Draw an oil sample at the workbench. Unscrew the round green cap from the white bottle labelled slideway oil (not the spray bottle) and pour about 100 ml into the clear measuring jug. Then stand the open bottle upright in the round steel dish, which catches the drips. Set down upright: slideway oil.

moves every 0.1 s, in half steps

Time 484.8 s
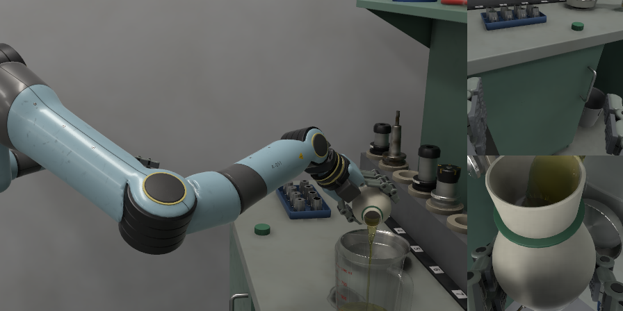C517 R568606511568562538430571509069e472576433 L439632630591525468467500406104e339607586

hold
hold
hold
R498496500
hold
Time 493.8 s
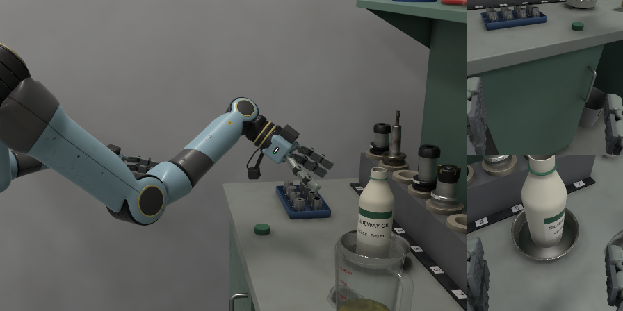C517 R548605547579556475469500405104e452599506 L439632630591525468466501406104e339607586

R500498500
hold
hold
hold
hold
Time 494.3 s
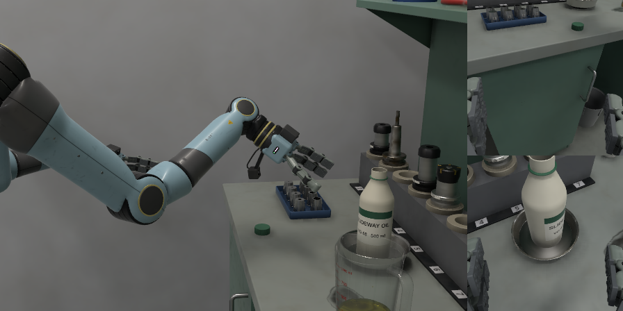C517 R548605548579556475469500405104e453599506 L439632630591525468467501406104e339607586

hold
hold
hold
hold
hold
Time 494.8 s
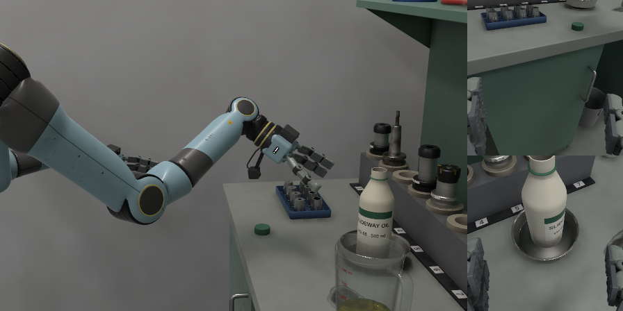C517 R548605548579556475469500405104e453599506 L439632630591525468467500406104e339607586

hold
hold
hold
hold
hold
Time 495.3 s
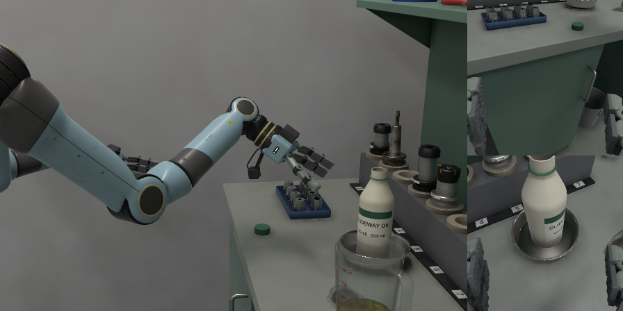C517 R548605548579556475469500405104e453599506 L439632630591525468467501406104e339607586

done
